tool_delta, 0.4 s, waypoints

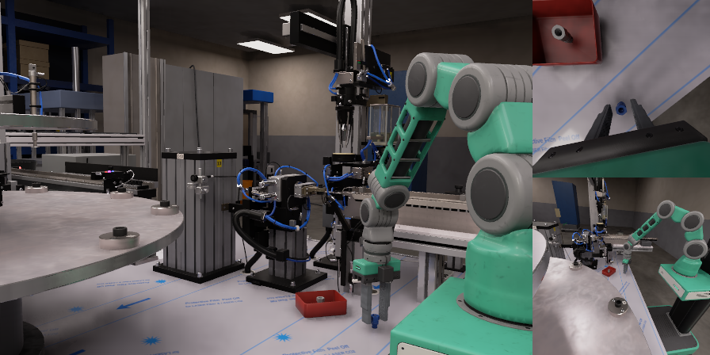R 275 440 1088, -1 100 0, 91 1 41, 40. Camera 1169, 0 9 100, 100 -1 0

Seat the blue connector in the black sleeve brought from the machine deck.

R500500500500500500460
